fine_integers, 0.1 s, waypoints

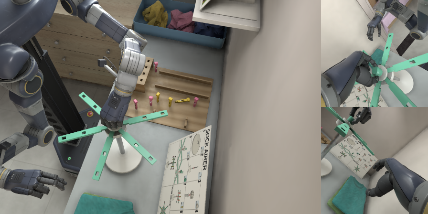R 255 -476 1048, 59 -2 -81, 80 21 57, 70, tips 15 4 125, 24 89 126, 6 89 125, -10 40 66, -21 39 60. L 388 -228 1131, 0 -1 -100, 31 95 -1, 14, tips 10 -25 124, 21 -65 126, 7 -45 70, -10 -41 63, -22 -40 56. Base. Camera 623 -575 1893, -10 50 -86, 97 25 3
25523,-47621,104836,16386,20127,5054,7026,1486,388,12456,2383,8919,12553,626,8909,12544,-978,4041,6630,-2102,3877,5991,38816,-22814,113132,4872,31009,-118,1435,958,-2550,12413,2050,-6516,12589,683,-4453,7013,-1015,-4082,6295,-2154,-4004,5590,0,0,0

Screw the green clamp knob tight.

25524,-47601,104792,16343,20166,5057,7069,1487,298,12448,2388,8934,12552,629,8925,12546,-989,4077,6537,-2155,3961,5937,38825,-22718,113175,4883,31005,-109,60,448,-4218,12316,2516,-5061,12293,679,-4455,6937,-1017,-4086,6312,-2134,-4004,5590,71,-32,3
